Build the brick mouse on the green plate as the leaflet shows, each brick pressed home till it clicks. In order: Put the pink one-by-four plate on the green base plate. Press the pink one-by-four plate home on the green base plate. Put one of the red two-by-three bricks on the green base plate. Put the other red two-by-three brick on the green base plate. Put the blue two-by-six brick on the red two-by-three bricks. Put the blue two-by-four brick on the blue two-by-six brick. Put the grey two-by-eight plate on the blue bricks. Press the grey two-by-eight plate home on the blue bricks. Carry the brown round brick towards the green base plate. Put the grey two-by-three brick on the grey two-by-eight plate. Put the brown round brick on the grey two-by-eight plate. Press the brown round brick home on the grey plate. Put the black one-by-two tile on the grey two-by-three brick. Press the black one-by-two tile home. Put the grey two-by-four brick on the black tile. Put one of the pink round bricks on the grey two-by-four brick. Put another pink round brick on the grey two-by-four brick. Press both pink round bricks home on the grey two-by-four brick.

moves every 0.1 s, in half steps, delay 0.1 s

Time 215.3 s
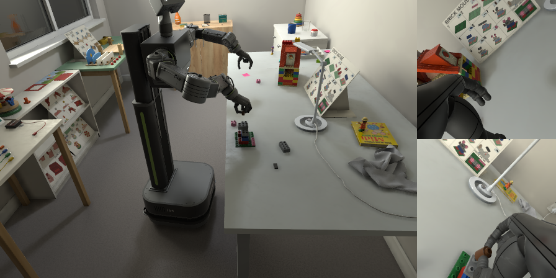C533 R532666559504600499600496494005t514526590i515549591m506538552r491535547l482535543e480601492 L546652690500600500400500501052t513493604i520429605m506428605r492466555l482467550e462604735

hold
hold
R496502493
R495504487497500499500
R494510485
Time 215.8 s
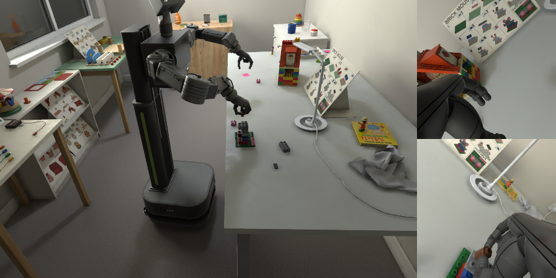C533 R531668558504600498600496494005t514526590i515549591m506538552r491535547l482535543e479601492 L546652690500600500400500501052t513493604i520429605m506428605r492466555l482467550e462604735

R494516489
R495520496499500498500
R496520497
R497518499
R497516499
